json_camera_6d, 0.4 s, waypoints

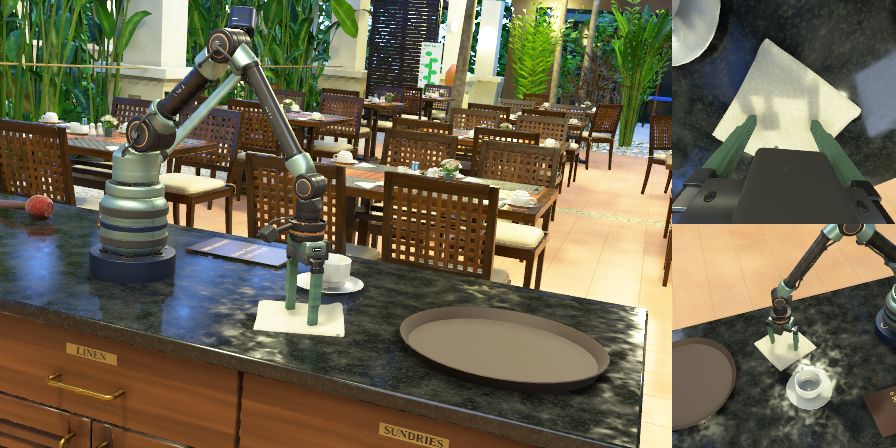R -64 160 1475, -8 97 21, 49 23 -84, 80. Camera 492, 8 -97 -21
{"arm": {"position": [-0.064, 0.160, 1.475], "rotation": [0.870, -0.038, 0.492, 0.487, 0.225, -0.844], "gripper": 0.080}}

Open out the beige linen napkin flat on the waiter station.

{"arm": {"position": [-0.064, 0.161, 1.477], "rotation": [0.976, 0.031, 0.218, 0.205, 0.226, -0.952], "gripper": 0.080}}
